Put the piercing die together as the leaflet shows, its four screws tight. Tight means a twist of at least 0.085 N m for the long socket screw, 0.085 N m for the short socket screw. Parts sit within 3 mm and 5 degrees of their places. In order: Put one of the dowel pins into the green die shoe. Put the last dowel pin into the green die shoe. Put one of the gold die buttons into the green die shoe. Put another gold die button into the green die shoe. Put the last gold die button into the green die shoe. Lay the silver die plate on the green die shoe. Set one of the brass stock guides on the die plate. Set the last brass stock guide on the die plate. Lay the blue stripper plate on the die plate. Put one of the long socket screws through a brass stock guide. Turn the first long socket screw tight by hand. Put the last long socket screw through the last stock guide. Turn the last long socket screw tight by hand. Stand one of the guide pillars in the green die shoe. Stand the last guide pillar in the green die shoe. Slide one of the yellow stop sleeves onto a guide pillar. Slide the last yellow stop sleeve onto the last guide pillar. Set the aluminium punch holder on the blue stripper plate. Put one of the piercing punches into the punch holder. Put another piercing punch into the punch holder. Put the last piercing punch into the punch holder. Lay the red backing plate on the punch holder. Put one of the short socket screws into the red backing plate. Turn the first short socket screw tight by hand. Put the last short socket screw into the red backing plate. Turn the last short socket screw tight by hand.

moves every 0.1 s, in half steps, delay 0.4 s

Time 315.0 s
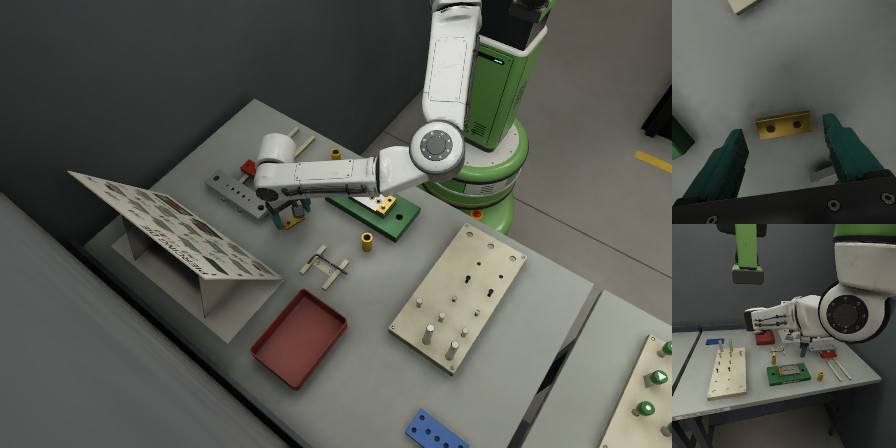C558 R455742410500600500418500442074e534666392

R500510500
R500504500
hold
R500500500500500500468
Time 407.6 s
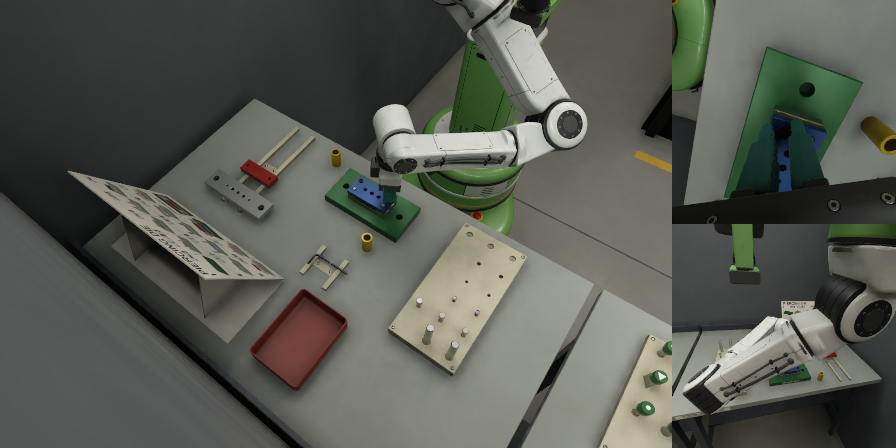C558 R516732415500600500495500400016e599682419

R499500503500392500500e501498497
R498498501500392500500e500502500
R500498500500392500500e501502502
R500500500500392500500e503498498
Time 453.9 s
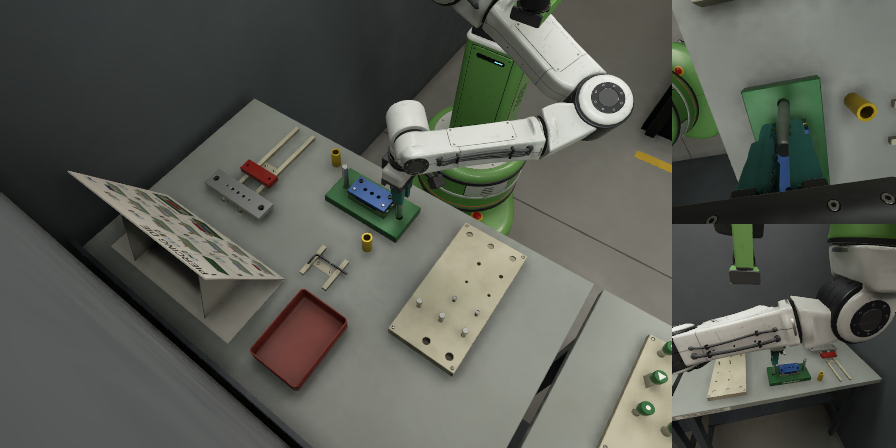C558 R521721406500600500439500421015e604655405

R500506500
R500506500
R500504500
R500502500
hold
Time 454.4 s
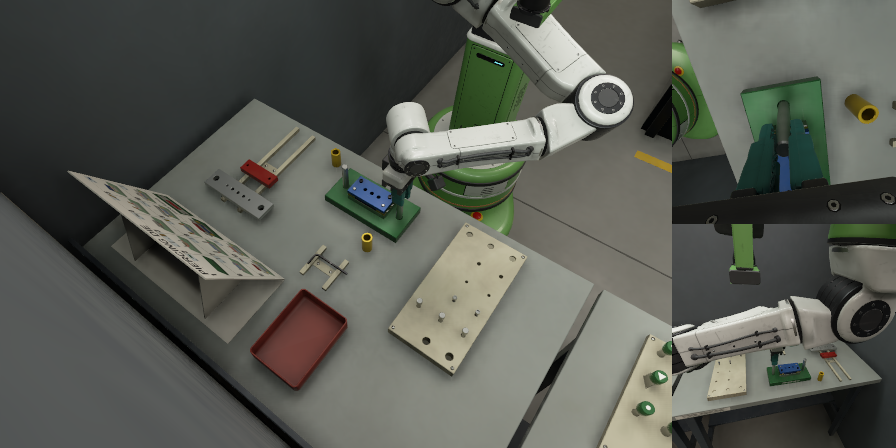C558 R522722406500600500439500421015e604655405

hold
R500510500
R498520501
R498522501
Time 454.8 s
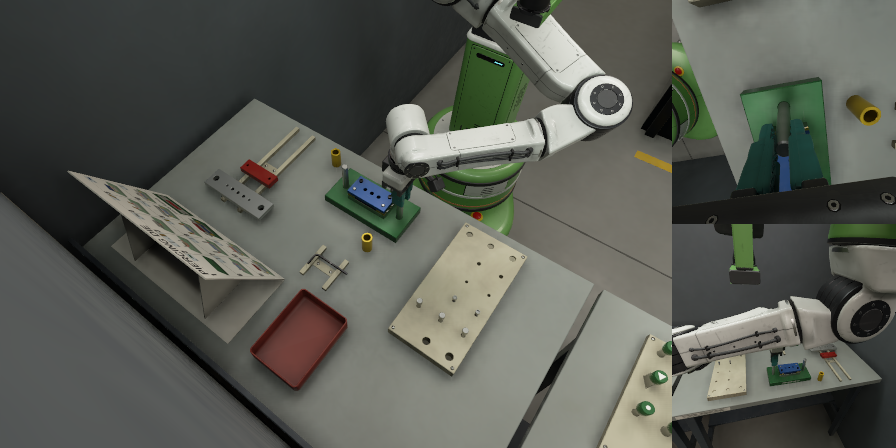C558 R522723406500600500439500421015e604656405

R500516500500502500510
R500510500
R500502500498500501500
hold
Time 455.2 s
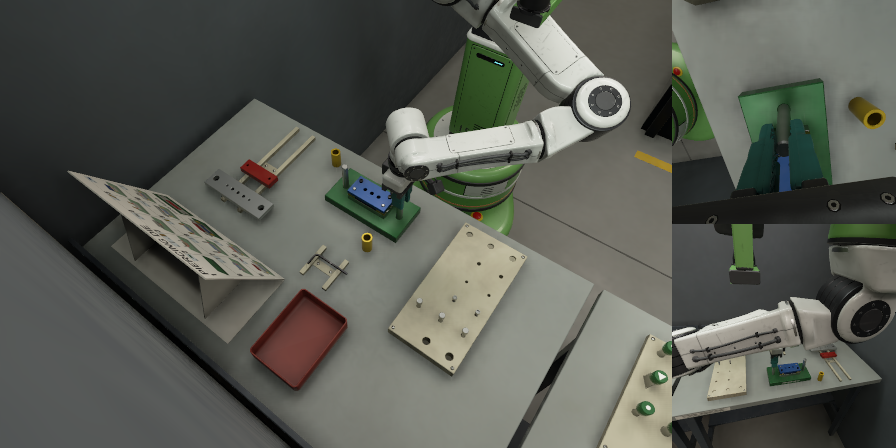C558 R522726406500600500439500421015e604657405

hold
hold
R500496500
R500480500
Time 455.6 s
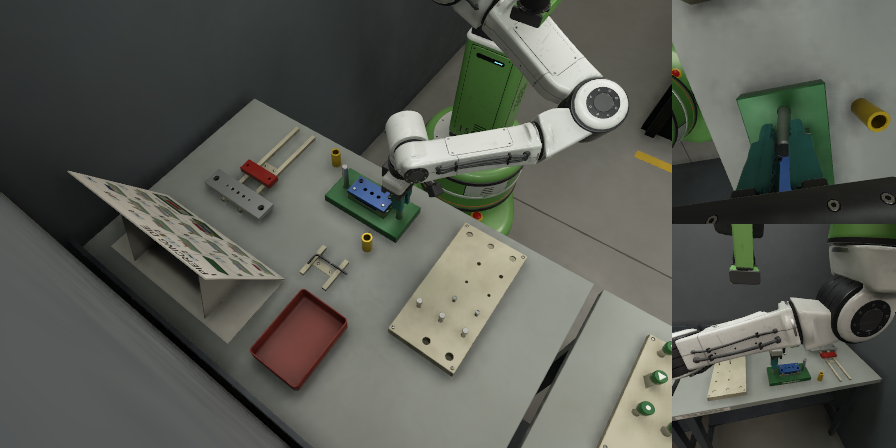C558 R522728406500600500438500422019e603658406

R500462500
R496452498
R489452493500500500525
R468468475
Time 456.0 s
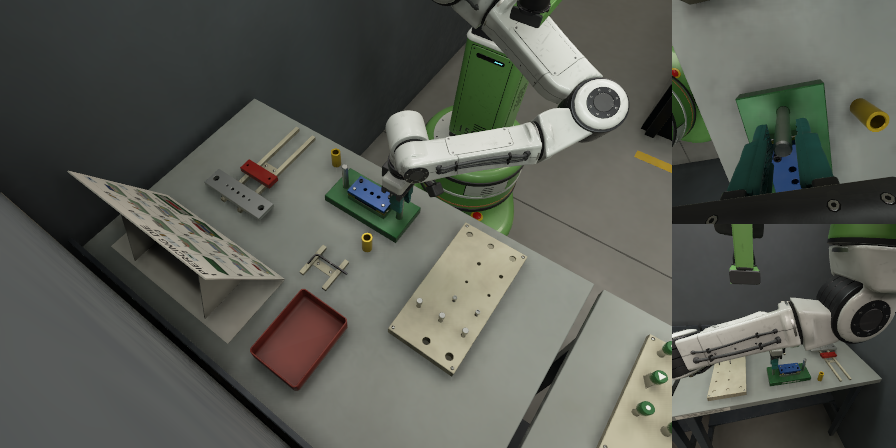C558 R522726406500600499438500421025e604657406

R444488454
R427508441
R425526438e424510459
R439548448
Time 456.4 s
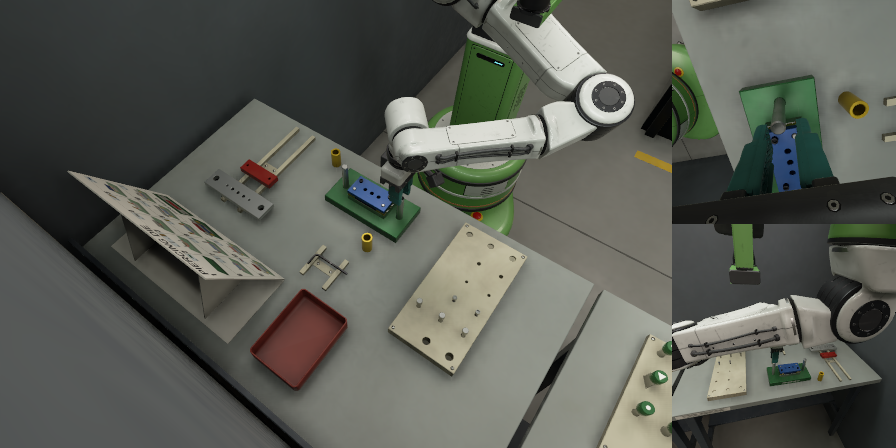C558 R519717404500600499438499421025e601653402

R458562465
R478558483
R493540492
R499522498
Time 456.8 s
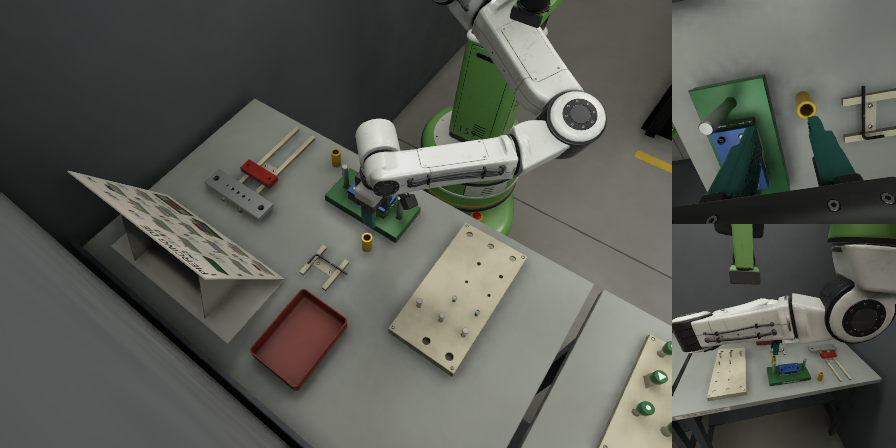C558 R504723391500600500438500421050e586656393

hold
hold
hold
R501516502
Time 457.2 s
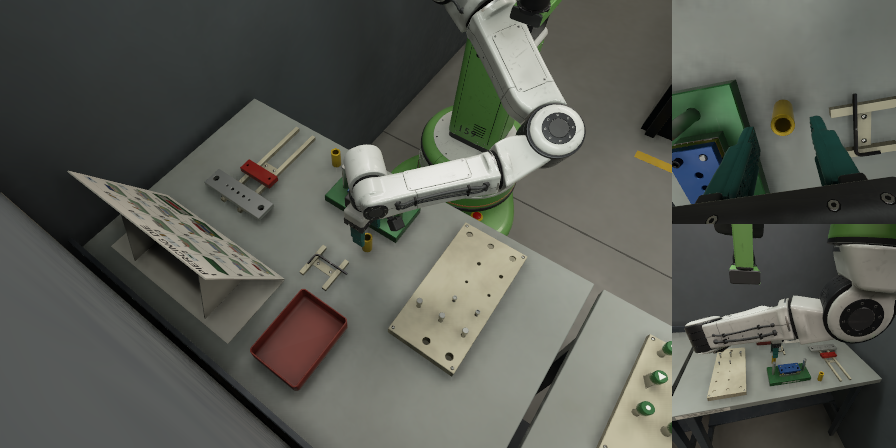C558 R501731389500600500438500421050e583660394

R501532502
R501536502
R501530502
R501518502501500502500
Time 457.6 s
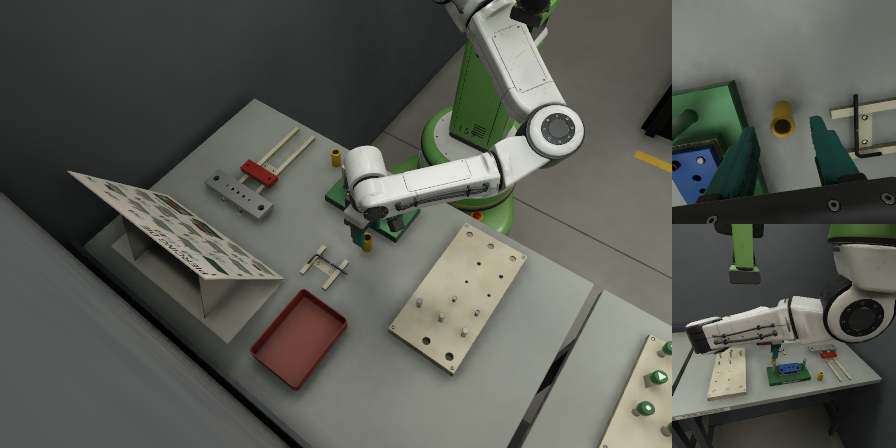C558 R501733389500600499438500421050e583661394

hold
hold
R500498500500500500462
hold
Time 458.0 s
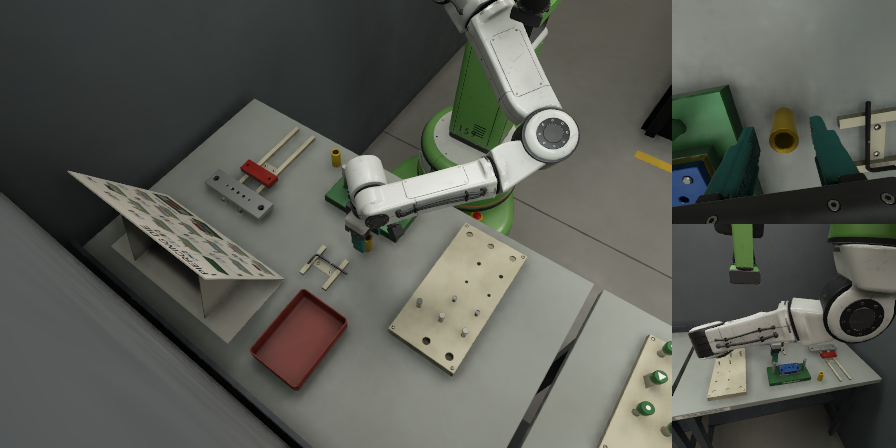C558 R501739389500600500438500421050e582664395

hold
hold
hold
hold
hold
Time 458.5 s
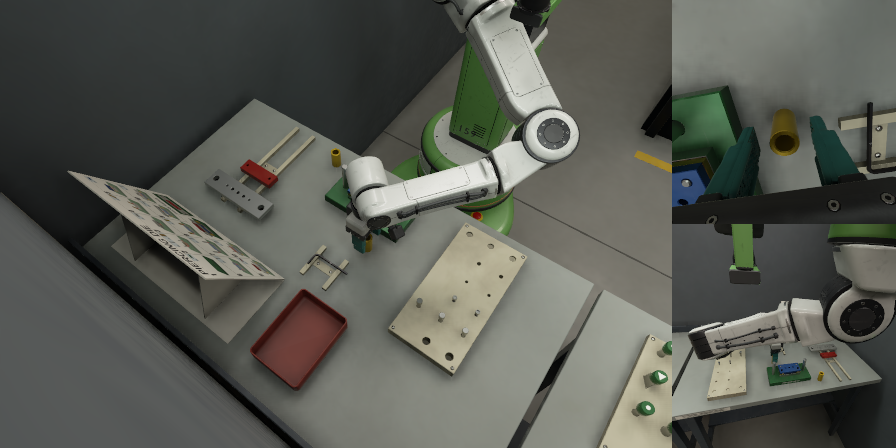C558 R501739389499600500438500421046e583665396

hold
R500496500
R500482500
R501462502
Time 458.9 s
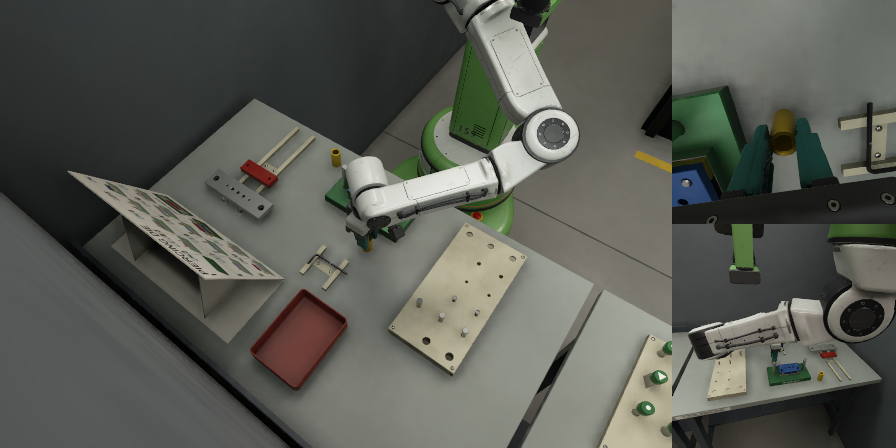C558 R501739389499600500438500421025e583665396

R509438507
R518418515
R534412529e536452497
R547416539
R557424548
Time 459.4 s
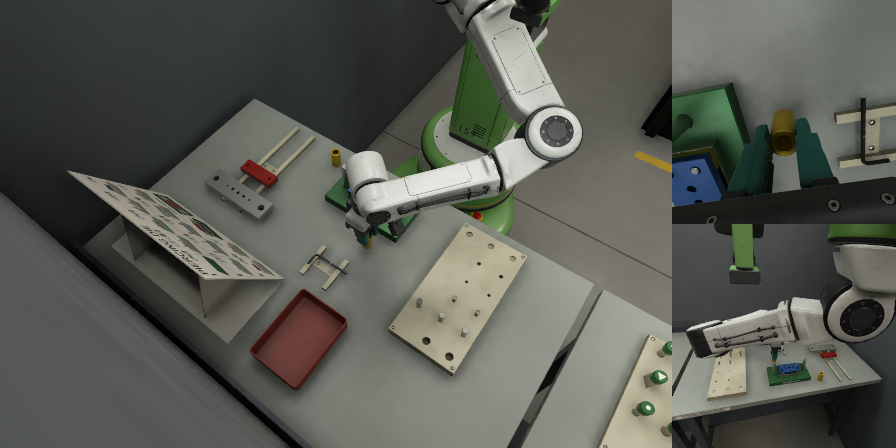C558 R502734389499600500438500421025e583663395

R562436554
R559460551
R550484540
R532506525
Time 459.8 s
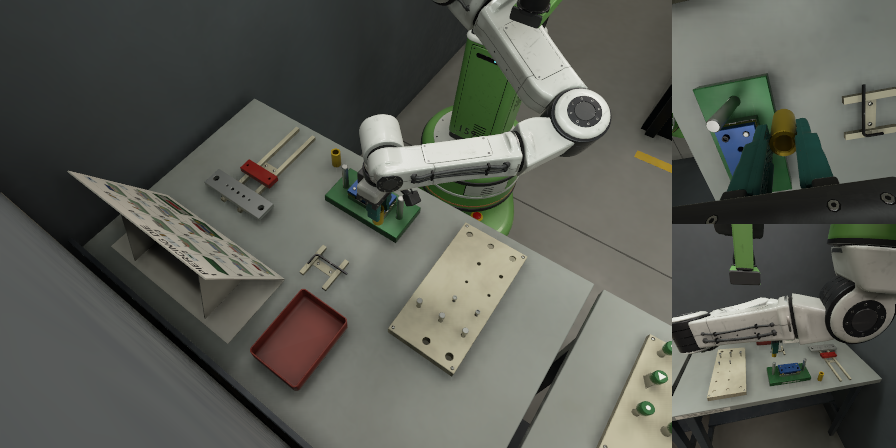C558 R510716396499600500438499421025e591654395

R514518512
R502516503
hold
R500500500
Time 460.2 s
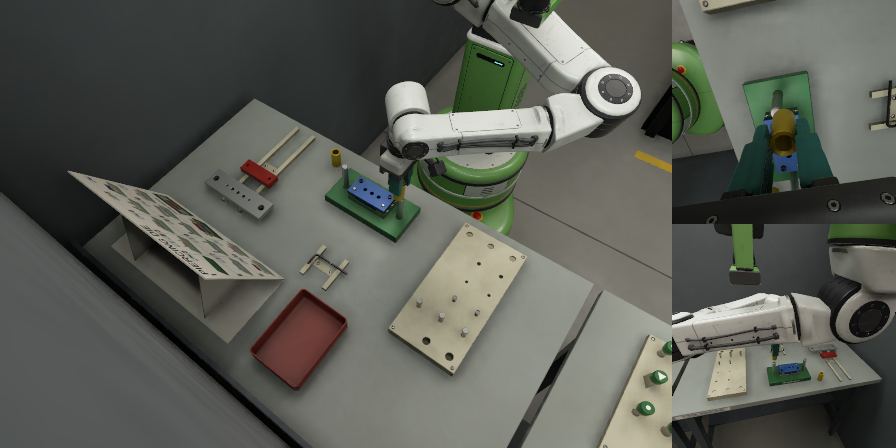C558 R521709406499600500438499421025e603649402

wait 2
R498502501
R498504501
R498506501499500498500
R501506502
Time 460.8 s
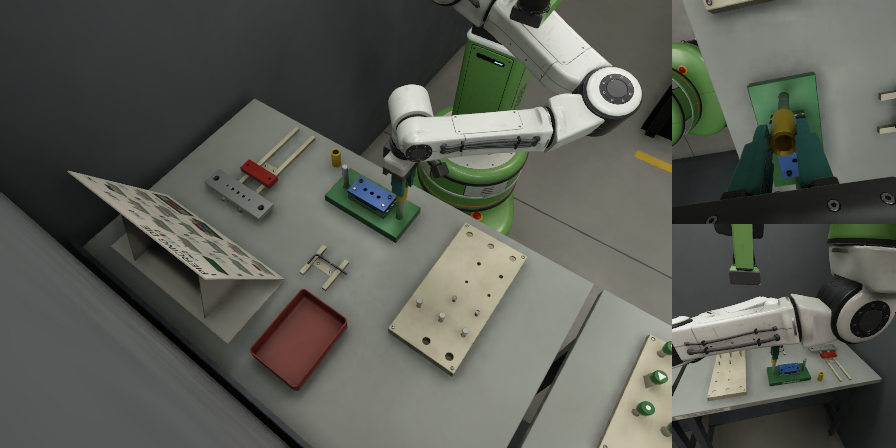C558 R522712406499600500438500421025e605651404

R500506500
R500506500
hold
hold
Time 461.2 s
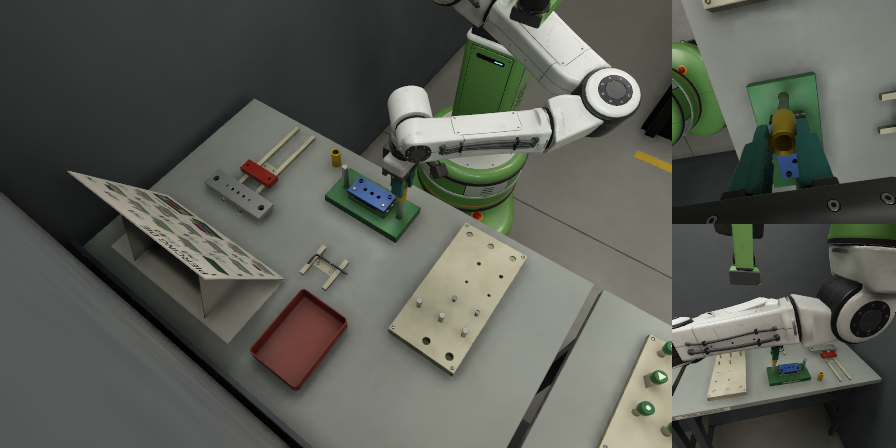C558 R522713406500600500438500421025e604651403

hold
R500514500
R500532500
R500546500
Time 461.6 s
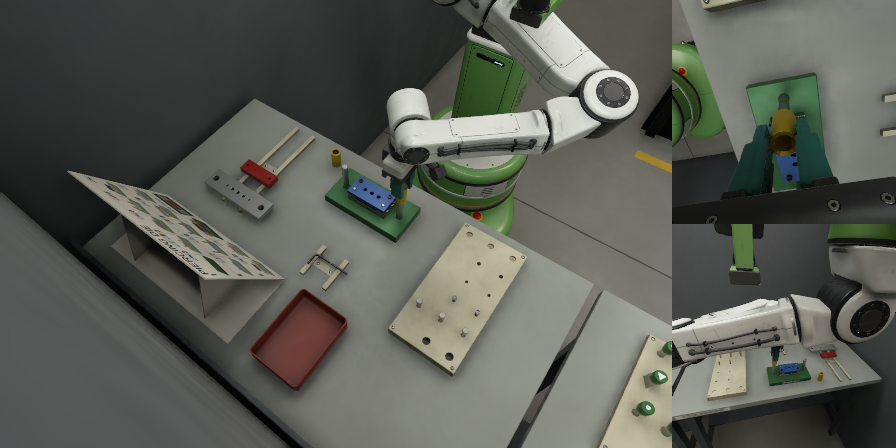C558 R522714406500600500438500421025e604652403

R501550502
R501552502
R500552500
R500544500
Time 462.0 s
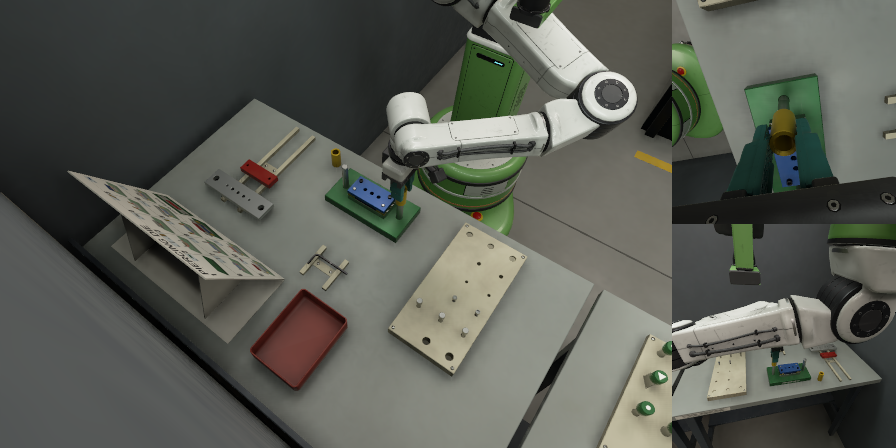C558 R522719406500600500438500421025e604655405

R500530500500500500510
R500516500
hold
hold
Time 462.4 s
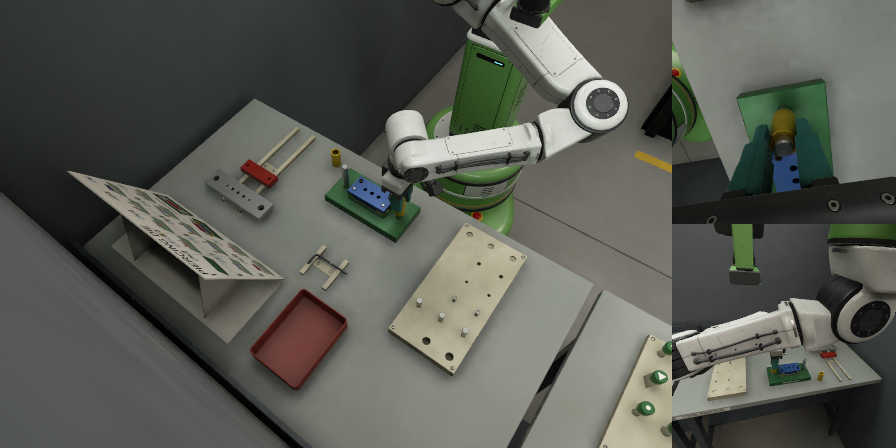C558 R522729406500600500438500421025e603659406

hold
hold
R500496500
R500480500
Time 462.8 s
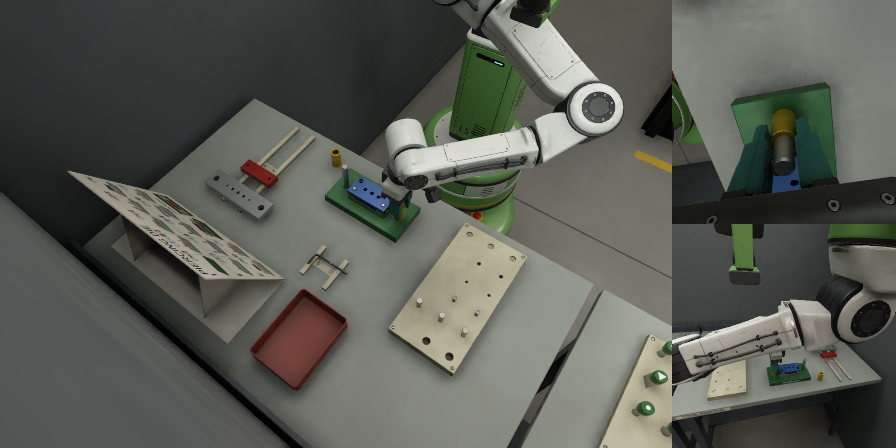C558 R522733406500600500438500421028e603661407

R499462503
R493444511
R483436522500500500515
R466446544
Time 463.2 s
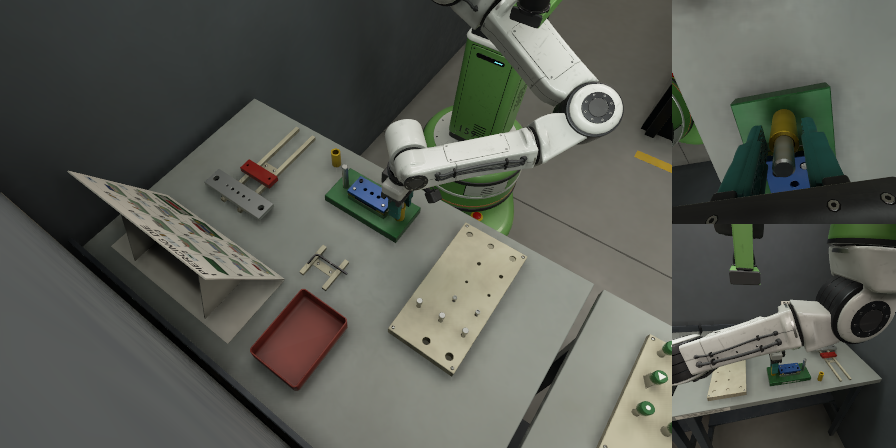C558 R522733406500600500438500421035e603660407

R449464566
R436480580
R434492584
R433498587e384540467
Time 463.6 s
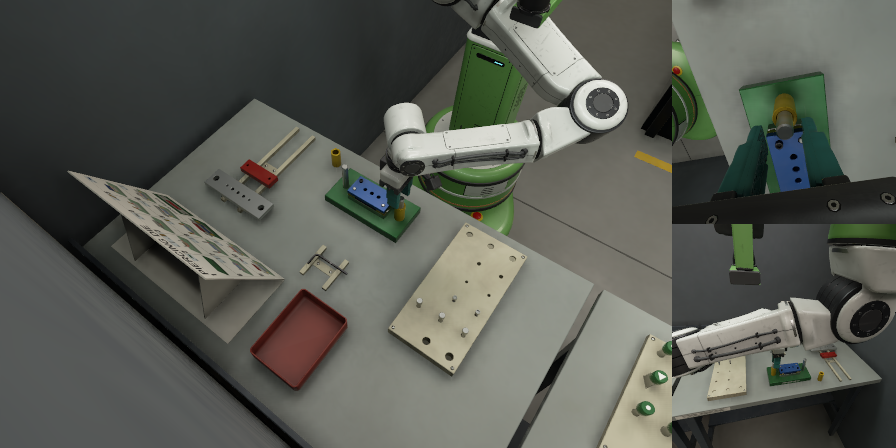C558 R520723409500600499438500421035e602657404

R433498587e371518461
R433496587e356496458
R435498586e353498472
R437510582e365516497
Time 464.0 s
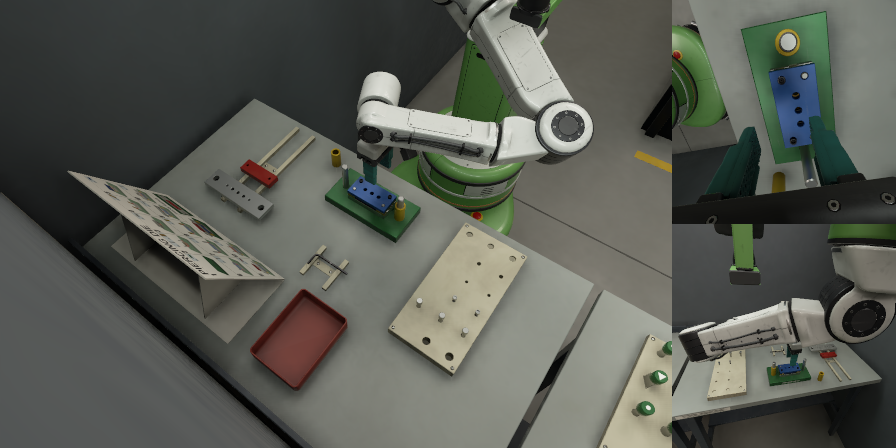C558 R506718427500600500438500421050e578666394

R444528573e380512507
R458548555e421512508
R476562533e463524515
R489556516e495526515
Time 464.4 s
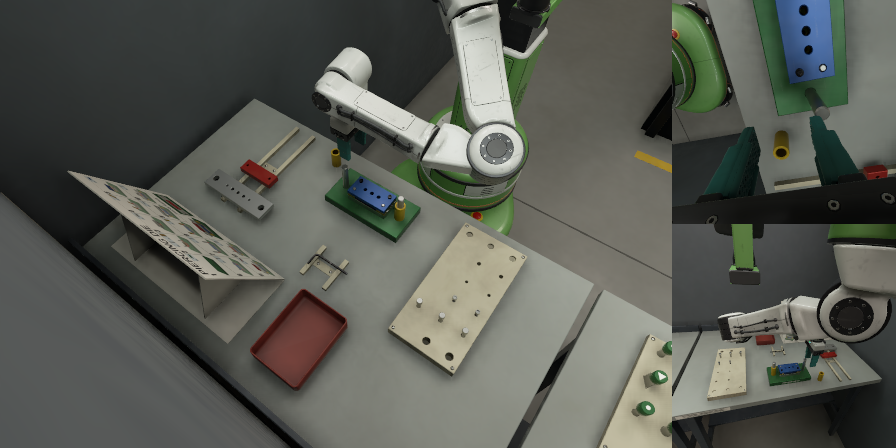C558 R493717443500600499438500421050e555665389

R494538506e505518509
R498518501e505506501
hold
hold
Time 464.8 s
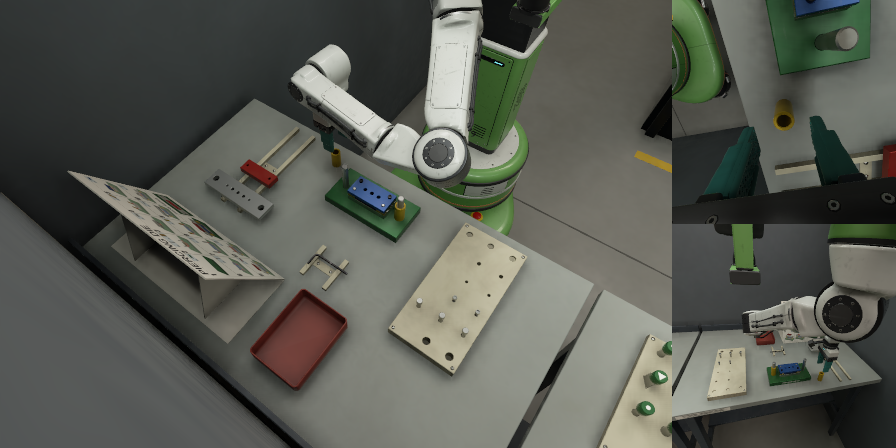C558 R484727455501600499438500421050e536670391

hold
hold
R500516500
R500534500
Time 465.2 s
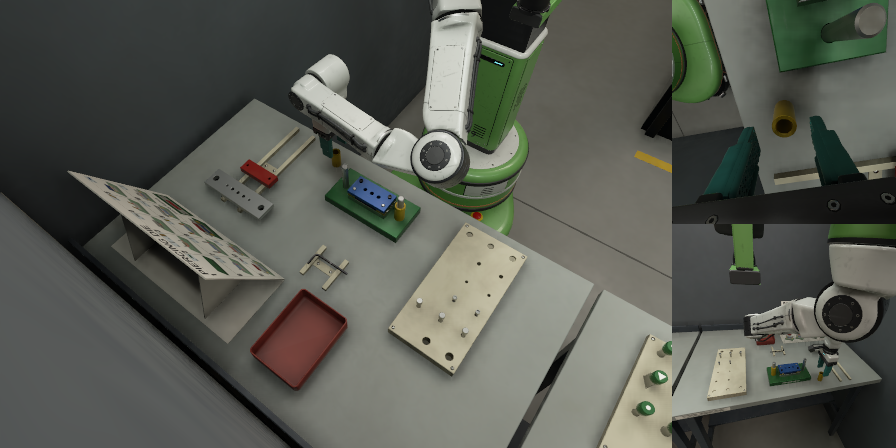C558 R483732456500600500438500421050e536672393

R500536500
R500530500
R500518500
hold
hold
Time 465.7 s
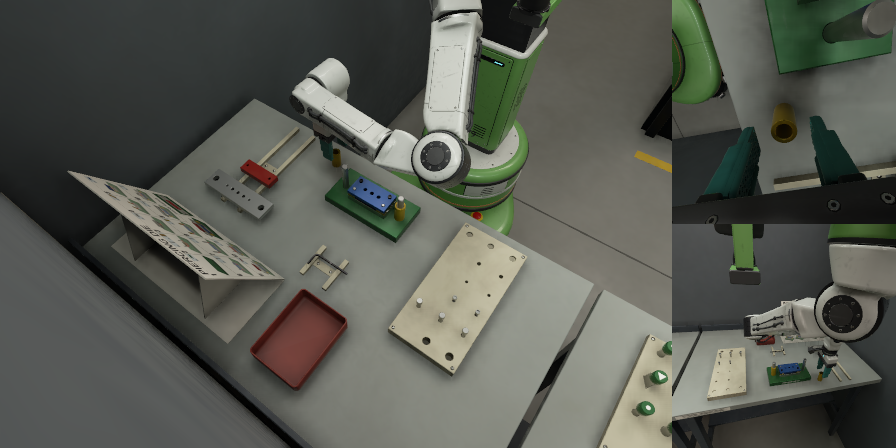C558 R483735456500600500438500422050e537673393

R500498500500500500462
hold
hold
hold
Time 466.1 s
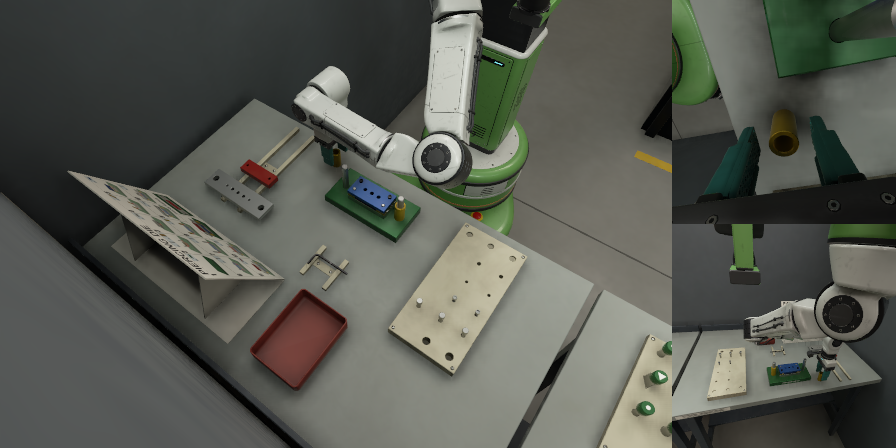C558 R483740456500600500438500421050e538674394

hold
hold
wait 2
R500498500
R500484500
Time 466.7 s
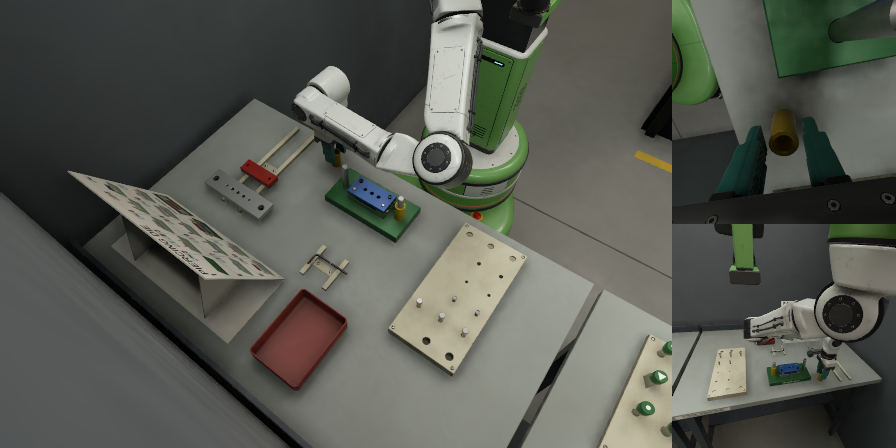C558 R483740456500600500438500421032e538674394

R501462497
R504438491
R507420480
R510414462
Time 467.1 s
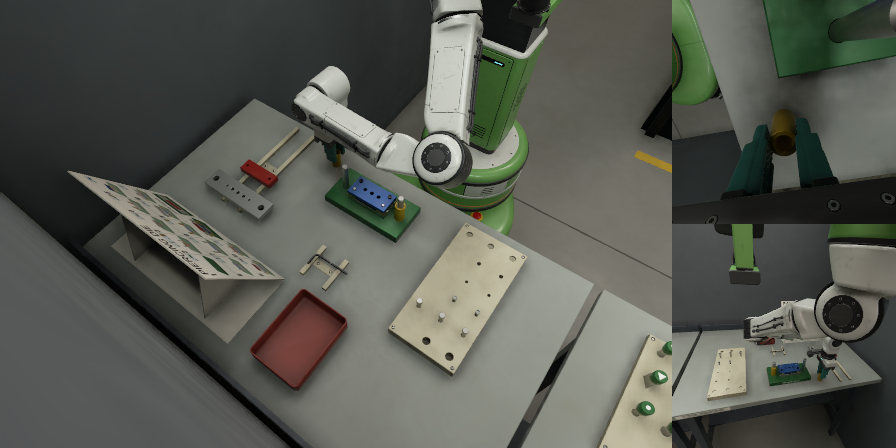C558 R483739456500600500438500421025e538674394

R512416446
R516424434
R520436428
R518460433
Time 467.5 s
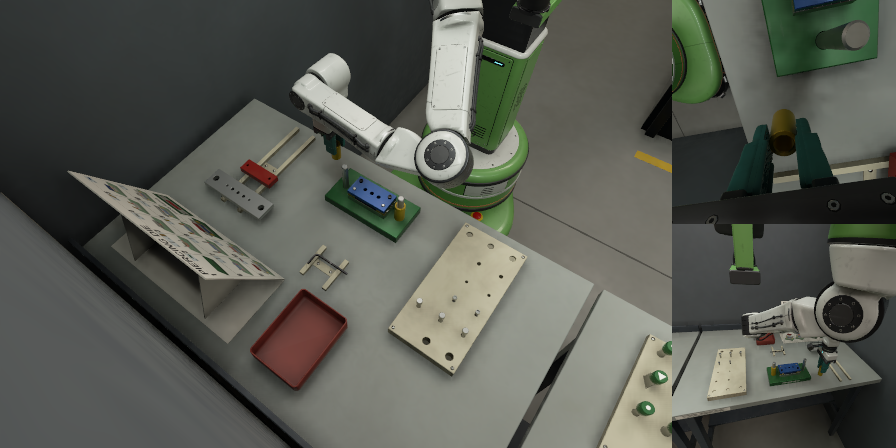C558 R484725452500600500438500421025e540666389

R515482444
R509506464
R504520484
R501516497
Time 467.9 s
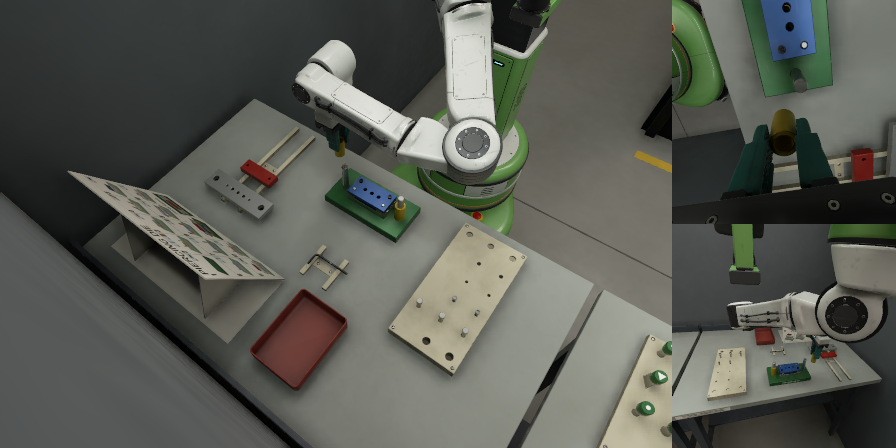C558 R488710438500600500438500421025e552655384

hold
hold
hold
R499502503
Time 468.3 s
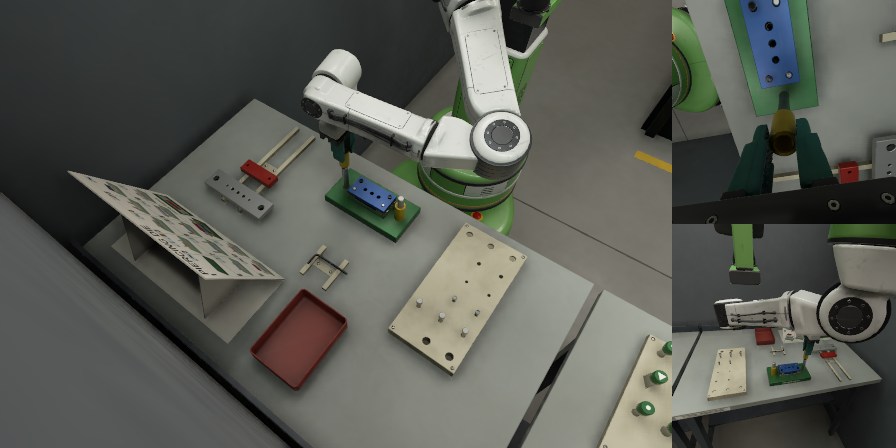C558 R490712432500600500438500421025e557655385

R499504503
R500506500
R500506500
R500506500
R500506500
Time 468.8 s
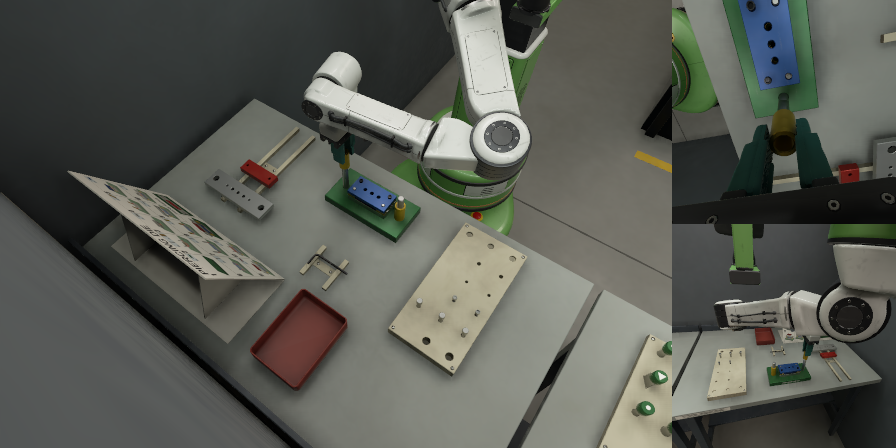C558 R489712432500600500438500421025e557655385

hold
hold
hold
R501514502501500502500
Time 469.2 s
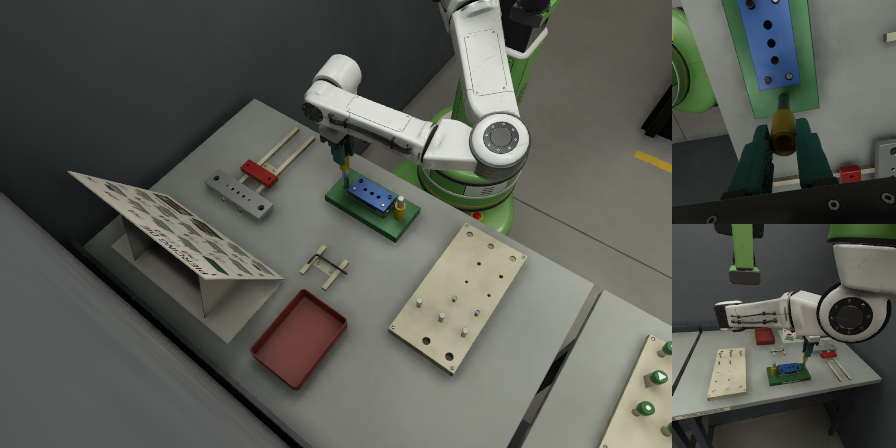C558 R489714432500600500438500421025e557656385

R501532502
R500546500
R500550500e501518509
R501552502e502518508
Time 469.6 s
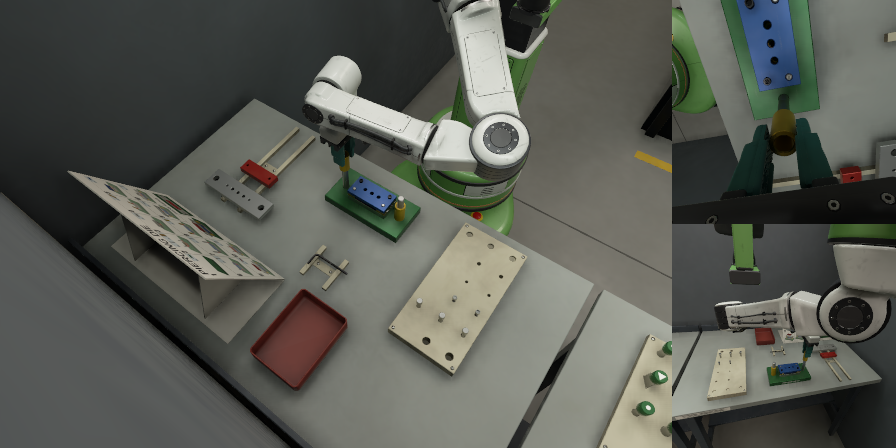C558 R489715432500600500438500421025e557656385

R501550502
R500542500
R500532500500500500510
R500518500
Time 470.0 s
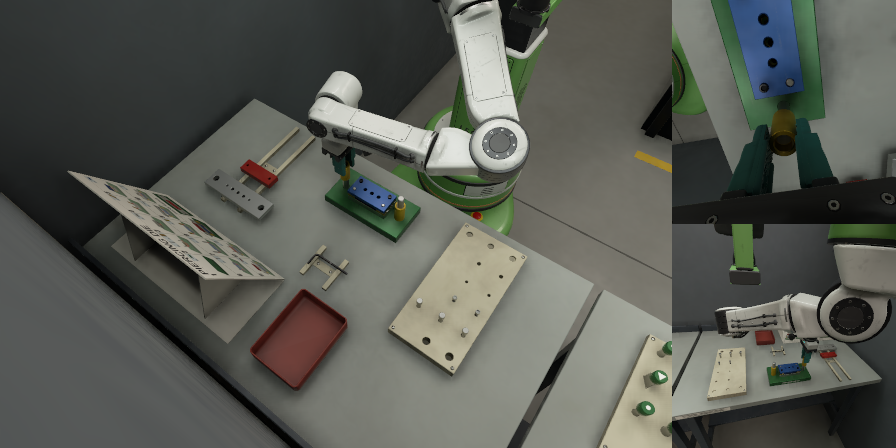C558 R489725432500600500438500421025e559660387

hold
hold
R500496500
R500480500
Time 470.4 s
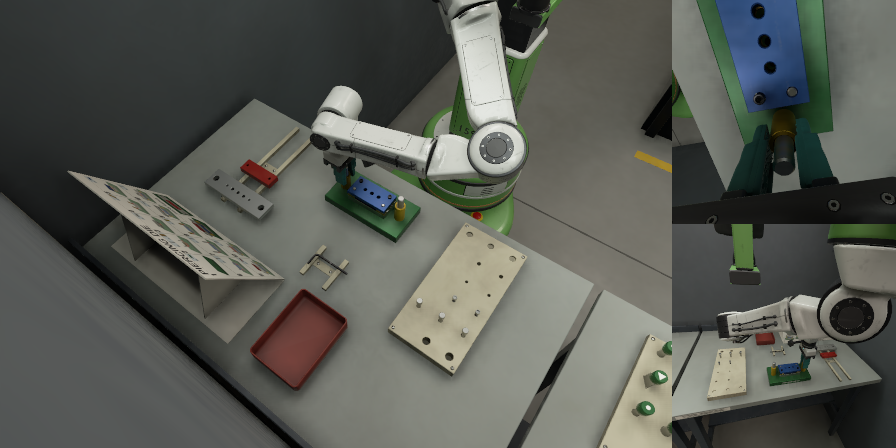C558 R489733432500600500438500421025e560664389

R498464501
R496446500
R491436501500500500539
R469442500
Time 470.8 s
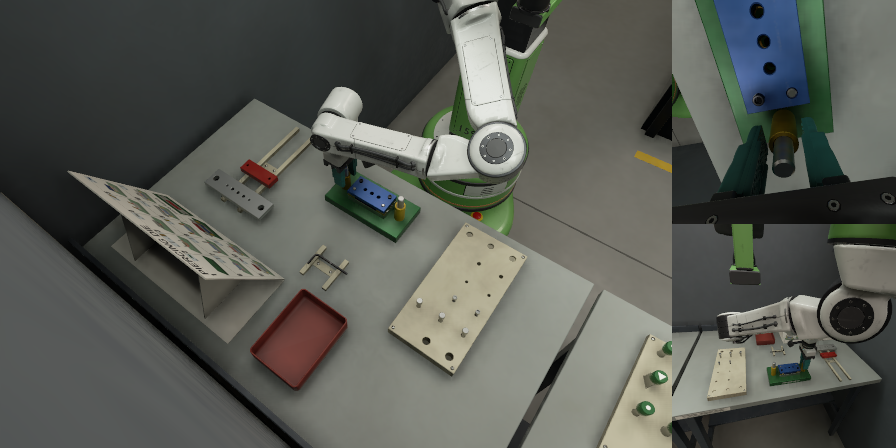C558 R489732432500600500438500421035e560664389

R442460497
R417484498
R401502499
R395512500
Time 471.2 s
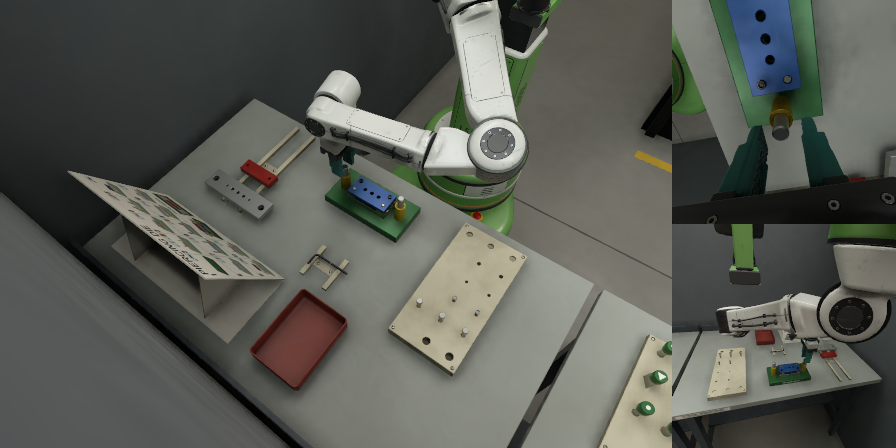C558 R488721432499600500438500421035e558660387

R397516499e406502514
R396516497e408498518
R393516497e411498523
R394516498e413500529
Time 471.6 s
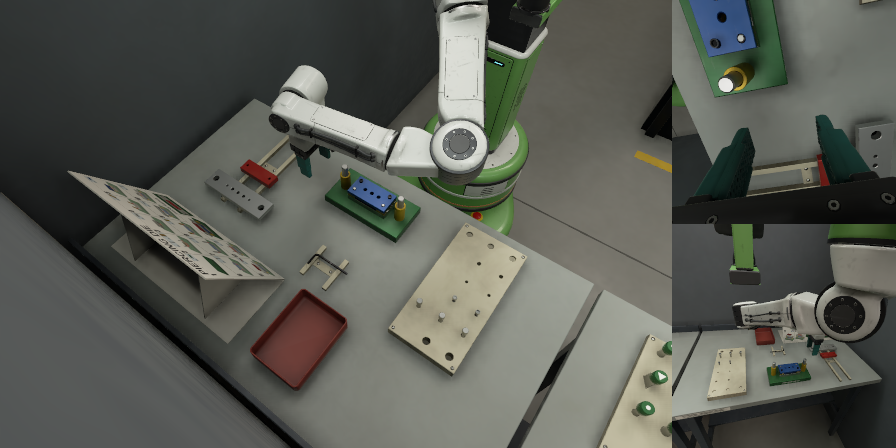C558 R469719431500600500438500421065e542659386

R396516497e415498533
R397520496e417498536
R400524497
R416538497
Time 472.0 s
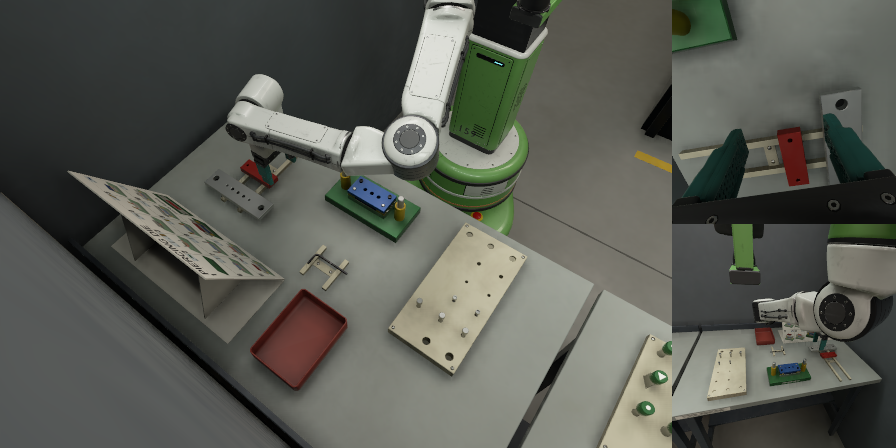C558 R444723431500600501438501421074e517659392

R438550498
R466546497
R485534498
R496518498
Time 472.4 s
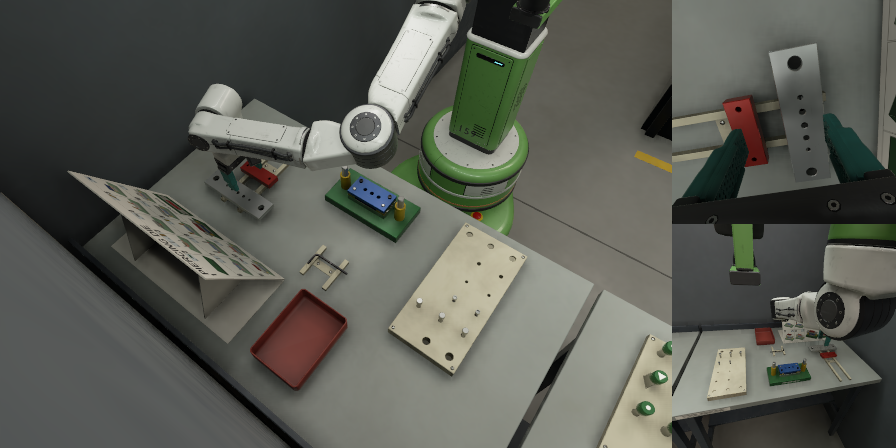C558 R425727430500600501438501421074e503659398

hold
hold
R502500499
hold
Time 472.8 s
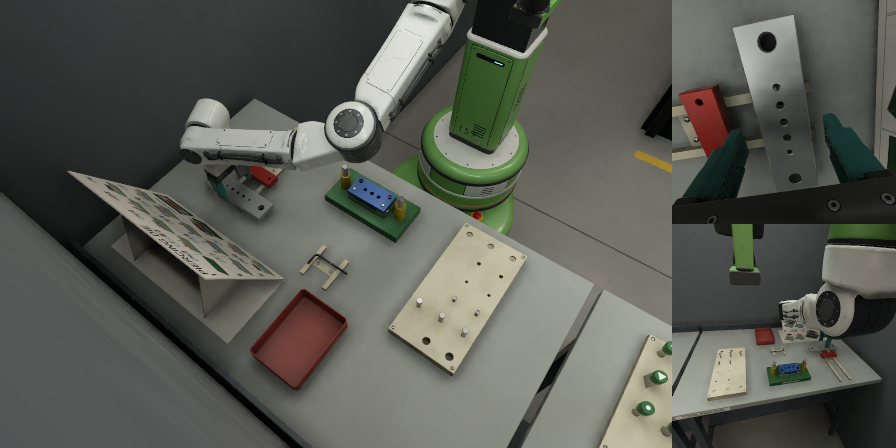C558 R419736430500600500438500421074e496663404

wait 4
R502510499
R502522499
R500530500
R498532501
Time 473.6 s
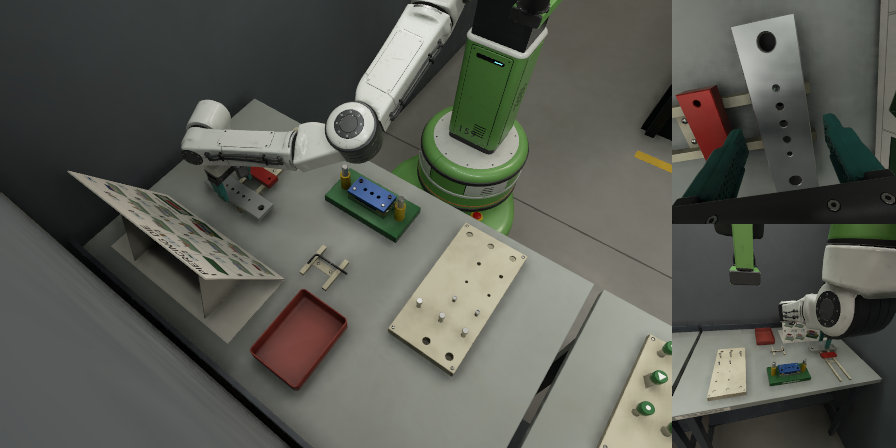C558 R419736430500600500438500421074e496663404

R500528500
R500520500
hold
R501502502
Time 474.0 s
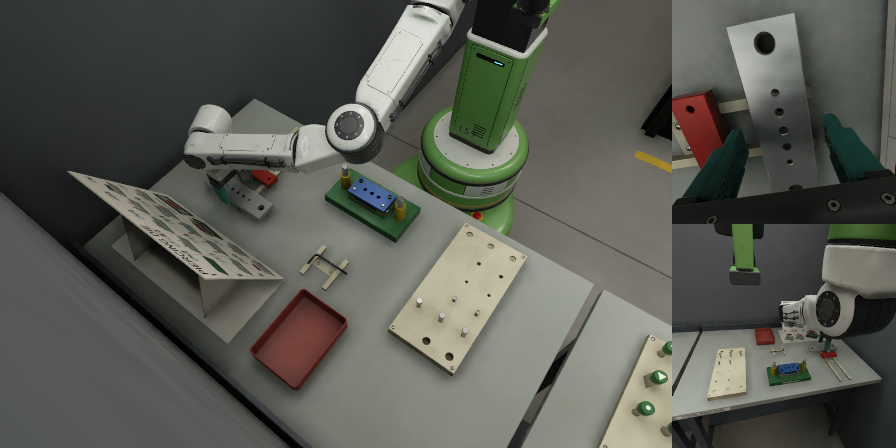C558 R419741430500600500438500421074e496666406

hold
R502500499499500498468
hold
hold
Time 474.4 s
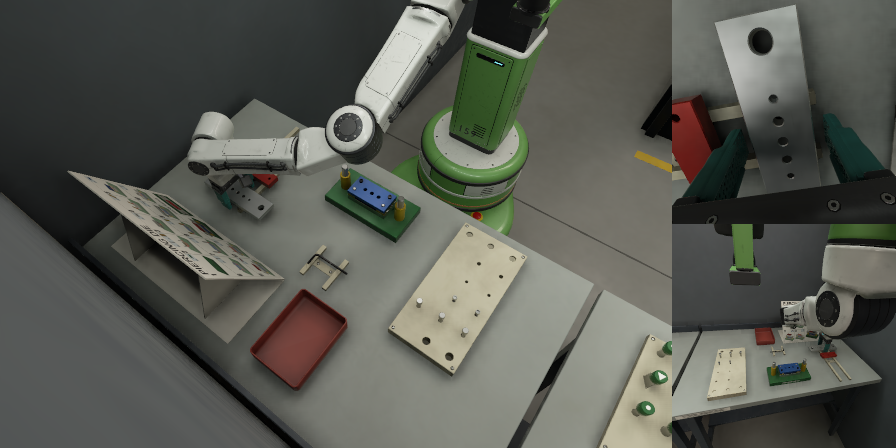C558 R419744430500600500438500421074e496667407

hold
hold
hold
hold
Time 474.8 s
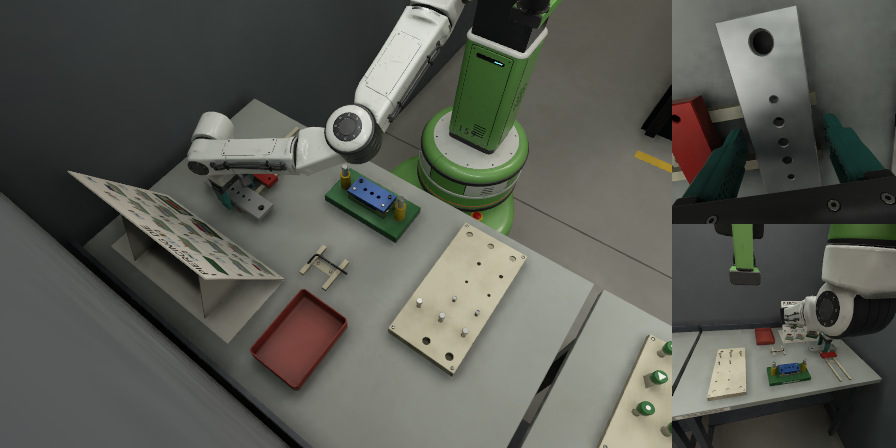C558 R419745430500600500438500421074e496667407

hold
R500488500e500490496
R500472500e501482490
R502444499e503472482
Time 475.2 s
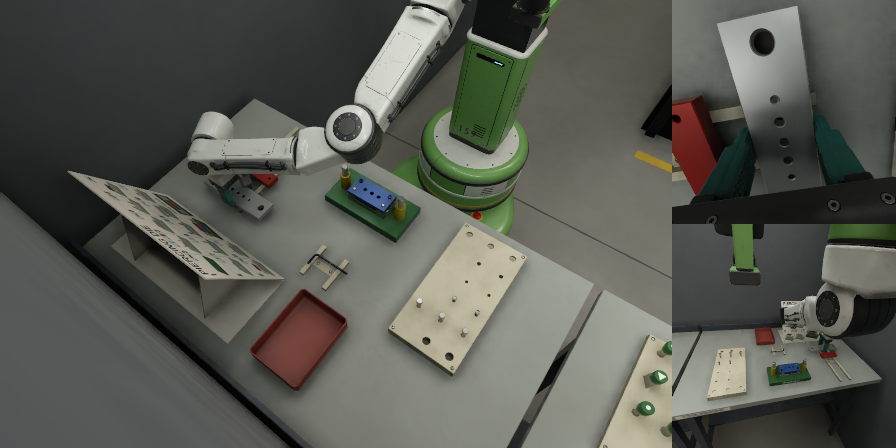C558 R419744430500600500438500421056e496667407

R506416499e508464474
R518402499e515458467
R533400497e526456461
R554418493e544468457
